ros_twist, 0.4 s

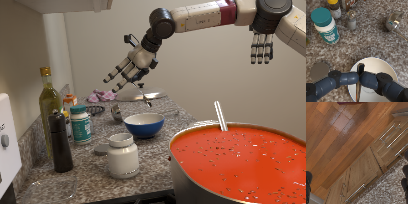R 460 22 251, 0 0 -100, 0 100 0, 126, tips 0 -75 145, 23 74 147, 0 74 147, -23 74 147. L 812 392 215, 65 -3 -76, -8 -100 -2, 0, tips 0 12 130, 23 -90 139, 0 -6 131, -23 -89 140. Camera 187 1131 351, 57 -79 -22, -82 -57 -8

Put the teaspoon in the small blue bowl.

right_twist: {linear: {x: 0.000, y: 0.000, z: 0.000}, angular: {x: 0.00, y: 0.00, z: 0.00}}
right_gripper: {position: 0.126}
right_thumb: {thumb_x: 0.000, thumb_y: 0.000, thumb_z: 0.000}
right_index: {index_x: 0.000, index_y: 0.000, index_z: 0.000}
right_middle: {middle_x: 0.000, middle_y: 0.000, middle_z: 0.000}
right_ring: {ring_x: 0.000, ring_y: 0.000, ring_z: 0.000}
left_twist: {linear: {x: 0.084, y: -0.102, z: -0.085}, angular: {x: -0.02, y: 0.02, z: -0.42}}
left_gripper: {position: 0.000}
left_thumb: {thumb_x: 0.000, thumb_y: -0.001, thumb_z: -0.002}
left_index: {index_x: 0.000, index_y: 0.007, index_z: 0.005}
left_middle: {middle_x: 0.000, middle_y: -0.001, middle_z: 0.000}
left_ring: {ring_x: 0.000, ring_y: 0.007, ring_z: 0.004}
